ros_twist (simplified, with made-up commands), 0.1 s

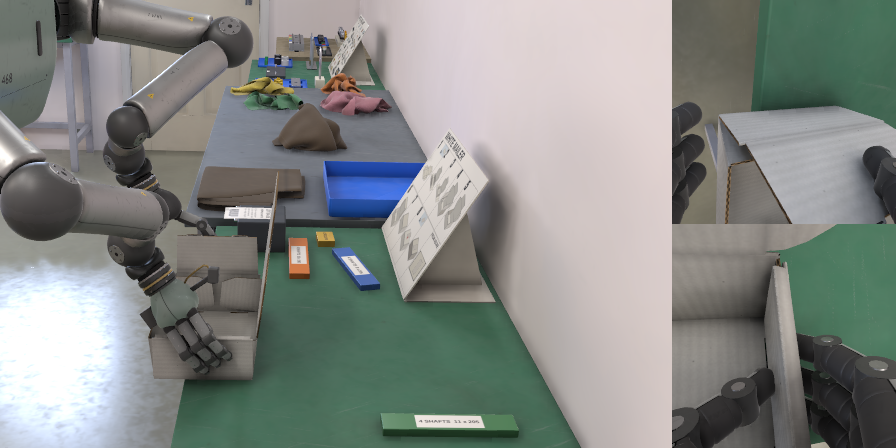R 492 -124 41, 62 -10 -78, 11 -97 21, 3, tips 0 -13 141, 23 9 146, 0 8 146, -23 6 145. L 368 131 103, 48 1 -87, 85 23 47, 109, tips 0 64 145, 23 -62 147, 0 -62 147, -23 -63 147. Base. Camera 831 -1365 758, -11 93 -35, 99 13 4

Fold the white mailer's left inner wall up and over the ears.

right_twist: {linear: {x: 0.000, y: 0.000, z: 0.000}, angular: {x: 0.00, y: 0.00, z: 0.00}}
right_gripper: {position: 0.000}
right_thumb: {thumb_x: 0.000, thumb_y: 0.000, thumb_z: 0.000}
right_index: {index_x: 0.000, index_y: 0.000, index_z: 0.000}
right_middle: {middle_x: 0.000, middle_y: 0.000, middle_z: 0.000}
right_ring: {ring_x: 0.000, ring_y: 0.000, ring_z: 0.000}
left_twist: {linear: {x: 0.044, y: -0.080, z: -0.024}, angular: {x: 0.19, y: 0.19, z: -0.16}}
left_gripper: {position: 0.109}
left_thumb: {thumb_x: 0.000, thumb_y: 0.000, thumb_z: 0.000}
left_index: {index_x: 0.000, index_y: 0.000, index_z: 0.000}
left_middle: {middle_x: 0.000, middle_y: 0.000, middle_z: 0.000}
left_ring: {ring_x: 0.000, ring_y: 0.000, ring_z: 0.000}
cmd_vel: {linear: {x: 0.000, y: 0.000}, angular: {z: 0.00}}
